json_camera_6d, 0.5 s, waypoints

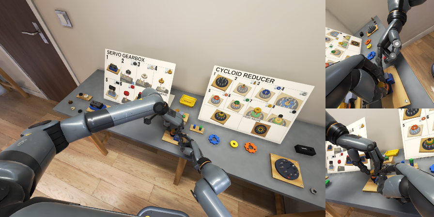R 68 183 670, -76 12 63, 36 -74 57, 0, tips 35 77 94, 30 110 120, 6 40 65, -13 38 59. L 51 107 702, -1 63 78, -98 -15 11, 13, tips 17 -31 123, 25 -60 124, 6 -60 124, -13 -42 58. Base. Camera 671, 0 -64 -77
{"right": {"position": [0.068, 0.183, 0.670], "rotation": [-0.538, -0.663, -0.520, 0.355, -0.738, 0.574], "gripper": 0.000, "thumb": [0.035, 0.077, 0.094], "index": [0.030, 0.110, 0.120], "middle": [0.006, 0.040, 0.065], "ring": [-0.013, 0.038, 0.059]}, "left": {"position": [0.051, 0.107, 0.702], "rotation": [-0.185, 0.761, -0.622, -0.983, -0.146, 0.112], "gripper": 0.013, "thumb": [0.017, -0.031, 0.123], "index": [0.025, -0.060, 0.124], "middle": [0.006, -0.060, 0.124], "ring": [-0.013, -0.042, 0.058]}, "base": [0.000, 0.000, 0.000]}

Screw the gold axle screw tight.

{"right": {"position": [0.068, 0.188, 0.674], "rotation": [-0.535, -0.684, -0.497, 0.356, -0.715, 0.601], "gripper": 0.000, "thumb": [0.035, 0.077, 0.094], "index": [0.030, 0.104, 0.123], "middle": [0.006, 0.040, 0.065], "ring": [-0.013, 0.038, 0.059]}, "left": {"position": [0.049, 0.107, 0.703], "rotation": [-0.850, 0.404, -0.337, -0.526, -0.653, 0.545], "gripper": 0.000, "thumb": [0.017, -0.043, 0.120], "index": [0.025, -0.054, 0.122], "middle": [0.006, -0.055, 0.122], "ring": [-0.013, -0.043, 0.058]}, "base": [0.000, 0.000, 0.000]}
